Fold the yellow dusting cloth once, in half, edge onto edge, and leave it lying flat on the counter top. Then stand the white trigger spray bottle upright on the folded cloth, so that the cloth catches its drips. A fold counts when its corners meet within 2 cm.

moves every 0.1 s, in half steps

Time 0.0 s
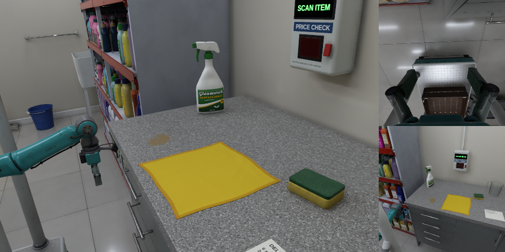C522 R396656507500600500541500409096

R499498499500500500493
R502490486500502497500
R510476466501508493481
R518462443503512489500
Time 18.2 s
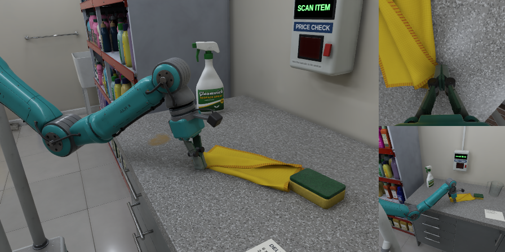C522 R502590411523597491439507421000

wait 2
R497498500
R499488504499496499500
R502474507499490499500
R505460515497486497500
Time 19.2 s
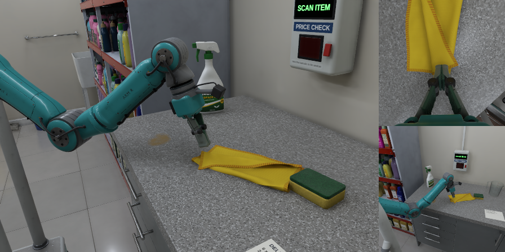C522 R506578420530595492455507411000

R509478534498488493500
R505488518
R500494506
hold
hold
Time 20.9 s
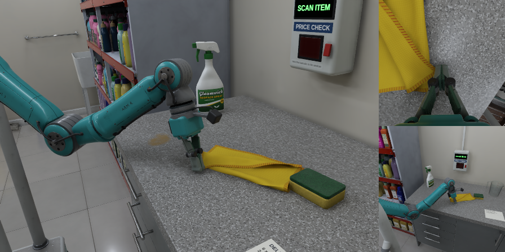C522 R501590408519596478438495422000

R497498480
R498498479
R498498479
R497496480499500499510
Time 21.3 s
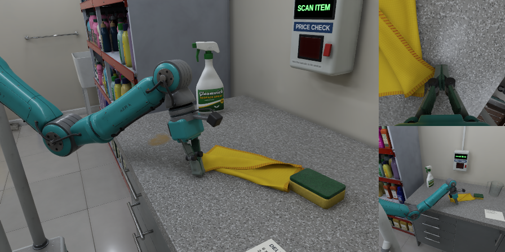C522 R501590403520596478438495421000

R497484489500500497508
R500470500501500496532
R503464506501500493500
R503468508503500491500
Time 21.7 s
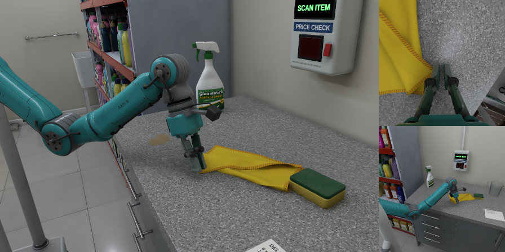C522 R501586402523595479438497421010

R502480507503500494500
hold
R499496501
hold
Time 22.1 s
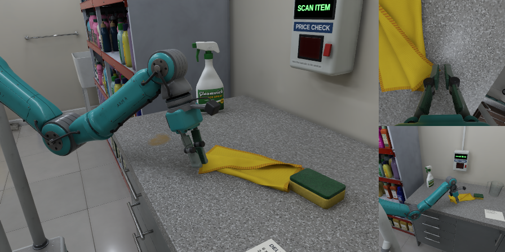C522 R502583403525595480438500421015

hold
hold
hold
R499516504507500501500
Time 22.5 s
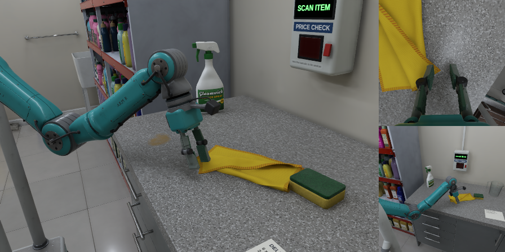C522 R502583403525595480438500421032

R499532507513500504500
R499532504510500504500
R499524501506500503490
R499512504
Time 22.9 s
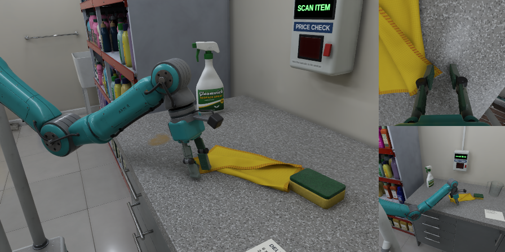C522 R502590404522597487438503422032

R502502507500500500481
R504504510
R505504513500498500475
R505504513
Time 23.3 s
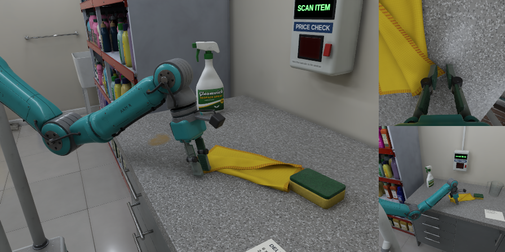C522 R503590406522597486439503421009

R504504510501500499495
hold
hold
hold
hold
hold
hold
hold
hold
R499502501
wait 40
R499500501
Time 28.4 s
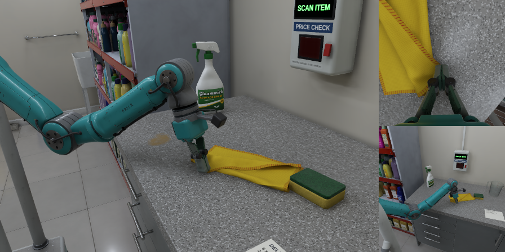C522 R504590407523597487439504421000

R499488504500496500500
R502472510500490500500
R505458518499486499500
R508452530498482496500
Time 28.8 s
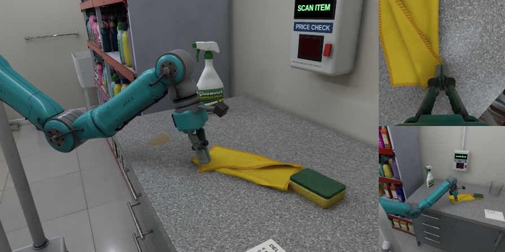C522 R506584410524596488445504416000

R511450541500480494500
R514452549500480494500
R513466548498482496500
R509478539500486497500
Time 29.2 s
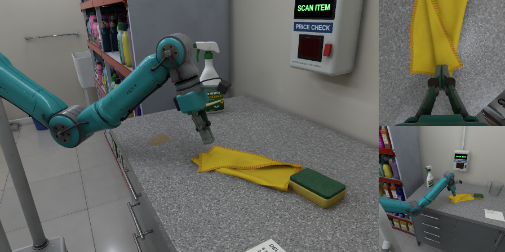C522 R509576420529595492458505409000

R506488522
hold
hold
hold
R490506485497506500500
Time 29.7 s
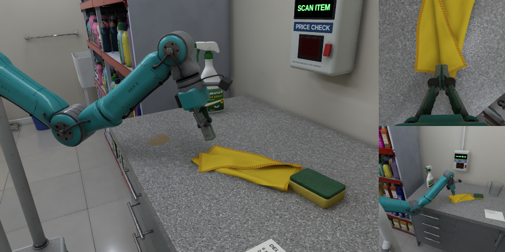C522 R509575421530595492459505409000

R482518469494514503500
R479526458492522506500
R478528451490526507500
R479528455492524506500
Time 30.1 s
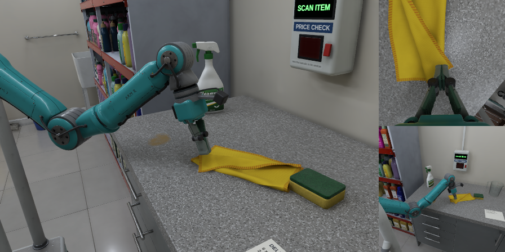C522 R505582412523596482444498417000

R482528464494518503500
R488526478496510502500
R491522489497506503500
R496520496499502501500
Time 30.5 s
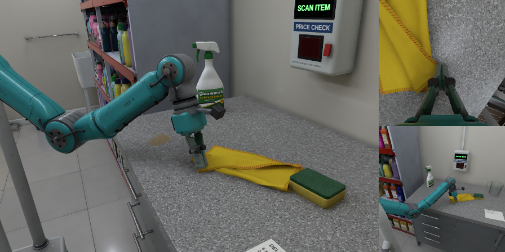C522 R503588407520596478438495421000

R497518497
R497510489
R497502480
R497500475
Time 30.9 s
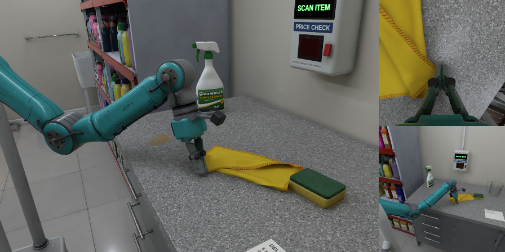C522 R503590404520596478439495421000

R495500473
R496500472
R496500472
R498500473
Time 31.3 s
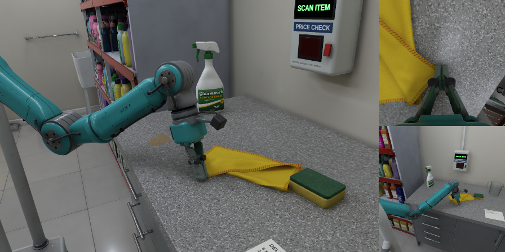C522 R503590399520596478439495421000

R495496476500500500507
R497484486501496501500
R500470497503490503519
R504468507507480504500
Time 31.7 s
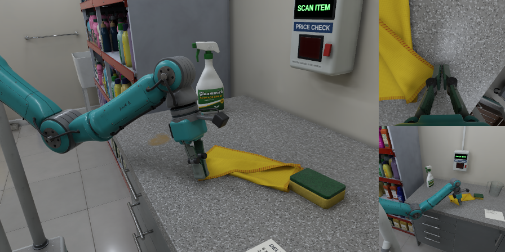C522 R503587396519596480442495419004

R506476511510474504528
R504484510510472507500
R506484508510474507500
R502490504507484504500
